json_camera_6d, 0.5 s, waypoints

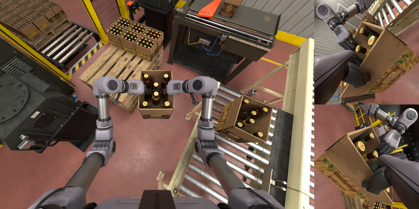R 90 -79 651, 0 -5 100, -100 1 0, 0, tips 15 38 124, 21 53 126, 5 54 125, -11 53 122, -29 52 110. L -107 -80 650, 0 -5 100, -100 0 0, 0, tips 15 -43 123, 21 -58 126, 5 -58 126, -12 -58 122, -30 -58 109. Base. Head 0 69. Camera 1888, 0 -36 -93
{"right": {"position": [0.090, -0.079, 0.651], "rotation": [0.013, 0.999, 0.051, -1.000, 0.013, 0.003], "gripper": 0.000, "thumb": [0.015, 0.038, 0.124], "index": [0.021, 0.053, 0.126], "middle": [0.005, 0.054, 0.125], "ring": [-0.011, 0.053, 0.122], "little": [-0.029, 0.052, 0.110]}, "left": {"position": [-0.107, -0.080, 0.650], "rotation": [-0.003, 0.999, 0.053, -1.000, -0.003, -0.003], "gripper": 0.000, "thumb": [0.015, -0.043, 0.123], "index": [0.021, -0.058, 0.126], "middle": [0.005, -0.058, 0.126], "ring": [-0.012, -0.058, 0.122], "little": [-0.030, -0.058, 0.109]}, "base": [0.000, 0.000, 0.000], "head": [0.001, 1.200]}

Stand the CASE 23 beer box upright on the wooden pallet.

{"right": {"position": [0.090, -0.085, 0.643], "rotation": [-0.003, 0.998, 0.068, -1.000, -0.003, 0.002], "gripper": 0.000, "thumb": [0.020, 0.072, 0.105], "index": [0.019, 0.031, 0.115], "middle": [0.005, 0.044, 0.120], "ring": [-0.010, 0.046, 0.119], "little": [-0.030, 0.049, 0.108]}, "left": {"position": [-0.107, -0.086, 0.643], "rotation": [-0.004, 0.998, 0.069, -1.000, -0.004, 0.001], "gripper": 0.000, "thumb": [0.020, -0.076, 0.104], "index": [0.019, -0.036, 0.115], "middle": [0.005, -0.047, 0.120], "ring": [-0.012, -0.052, 0.120], "little": [-0.031, -0.057, 0.109]}, "base": [0.141, -0.025, 0.149], "head": [0.001, 1.199]}
